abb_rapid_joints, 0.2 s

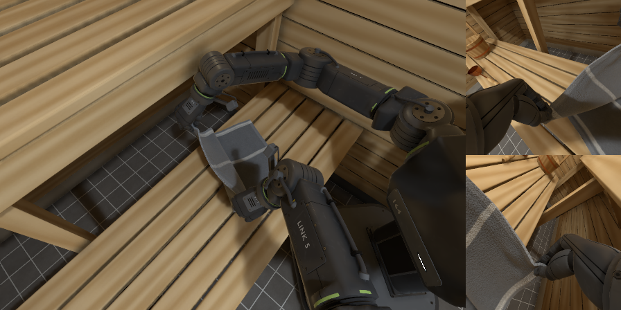R joints 73 60 -59 86 76 -71 -14, 597 -358 187, 4 -22 -98, 84 54 -8, 0, tips 12 30 106, 17 43 105, 3 43 106, -11 38 103, -24 40 92. L joints 113 4 -106 100 82 -69 124, 461 -123 191, -13 -35 -93, -92 -30 24, 0, tips 11 -32 105, 18 -37 104, 3 -43 106, -11 -38 103, -23 -40 92. Torso joints 348. Camera 520 92 756, -5 -52 -85, -100 8 1
T_ROB_R: MoveAbsJ [73.0,59.9,-59.3,86.2,76.0,-71.3,-14.4], vmax, fine, tool0;
T_ROB_R: g_MoveTo 0.3;
T_ROB_R: Set_thumb [12.4,29.9,105.7];
T_ROB_R: Set_index [16.8,42.6,105.5];
T_ROB_R: Set_middle [2.7,42.9,105.9];
T_ROB_R: Set_ring [-10.8,38.2,102.6];
T_ROB_R: Set_little [-23.7,40.1,91.9];
T_ROB_L: MoveAbsJ [112.9,4.0,-105.9,99.6,82.3,-69.1,124.3], vmax, fine, tool0;
T_ROB_L: g_MoveTo 0.0;
T_ROB_L: Set_thumb [11.4,-31.6,104.8];
T_ROB_L: Set_index [17.6,-37.2,103.8];
T_ROB_L: Set_middle [3.2,-42.9,105.7];
T_ROB_L: Set_ring [-10.6,-38.3,102.6];
T_ROB_L: Set_little [-22.7,-39.6,92.1];
Set_torso [347.6];

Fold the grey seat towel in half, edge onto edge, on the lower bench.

T_ROB_R: MoveAbsJ [74.8,49.5,-60.8,78.6,70.9,-66.0,-15.4], vmax, fine, tool0;
T_ROB_R: g_MoveTo 0.0;
T_ROB_R: Set_thumb [14.8,51.0,97.9];
T_ROB_R: Set_index [16.5,32.0,101.4];
T_ROB_R: Set_middle [3.6,38.1,103.2];
T_ROB_R: Set_little [-23.5,40.5,91.9];
T_ROB_L: MoveAbsJ [113.5,8.9,-109.3,97.7,82.0,-68.9,120.4], vmax, fine, tool0;
T_ROB_L: Set_thumb [12.8,-39.9,102.5];
T_ROB_L: Set_index [17.1,-34.4,103.4];
T_ROB_L: Set_middle [3.5,-39.5,104.0];
T_ROB_L: Set_ring [-10.5,-38.7,102.5];
T_ROB_L: Set_little [-22.7,-40.4,92.1];
